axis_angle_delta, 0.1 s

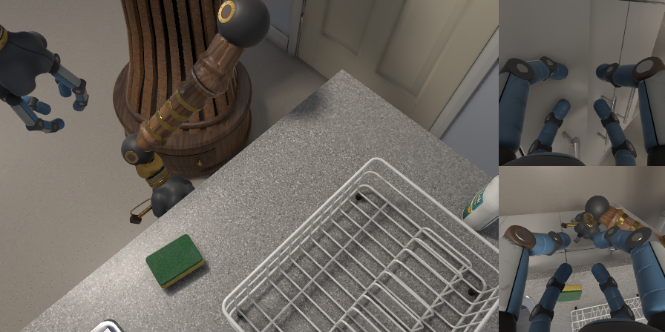R 703 -77 470, -6 22 -97, 2 97 22, 50, tips 0 -35 179, 35 0 179, 0 35 179, -35 0 179. L 787 155 19, 50 50 -70, 14 -85 -51, 60, tips 0 40 179, 40 1 179, 0 -40 179, -40 0 179. Camera 1208 285 1155, -49 0 -87, -2 100 1

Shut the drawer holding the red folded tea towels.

right position: 0.0 0.0 0.0; thumb: 0.0 0.0 0.0; index: -0.1 0.0 0.0; middle: 0.0 0.0 0.0; ring: 0.0 0.0 0.0
left position: 0.5 0.5 0.0; rotation: -0.81 0.40 -0.42 0.2; gripper: 6.4; index: 0.1 0.0 0.0; middle: 0.1 -0.3 0.1; ring: 0.0 0.0 0.0
